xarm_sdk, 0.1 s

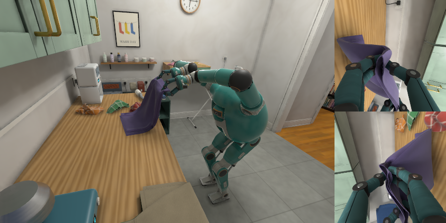R 591 -60 1177, 95 0 -31, -31 0 -95, 0, tips 0 -12 146, 12 3 147, -12 3 146. L 595 61 1157, 96 0 -29, 29 0 96, 0, tips 0 -6 141, 12 -22 146, -12 -21 145. Base. Camera 798 896 1433, -24 -86 -44, -97 25 3
right.set_servo_cartesian([590.6, -59.8, 1177.5, -108.1, -0.1, -90.0])
right.set_gripper_position(0)
right.move_thumb(0.0, -11.7, 145.8)
right.move_index(11.5, 3.3, 146.5)
right.move_middle(-11.5, 3.3, 146.1)
left.set_servo_cartesian([595.3, 60.7, 1157.1, 106.8, 0.3, 89.9])
left.set_gripper_position(0)
left.move_thumb(0.0, -5.6, 141.2)
left.move_index(11.5, -21.7, 145.6)
left.move_middle(-11.5, -21.4, 145.4)
base.move(0.0, 0.0, 0.0)

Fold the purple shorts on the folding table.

right.set_servo_cartesian([591.6, -60.0, 1207.1, -106.6, 0.1, -89.9])
right.move_thumb(0.0, 17.2, 128.8)
right.move_index(11.5, -18.5, 134.6)
right.move_middle(-11.5, -16.6, 134.2)
left.set_servo_cartesian([597.2, 60.6, 1186.3, 105.5, 0.3, 89.9])
left.move_thumb(0.0, -23.9, 128.3)
left.move_index(11.5, -3.2, 138.8)
left.move_middle(-11.5, -3.6, 139.1)
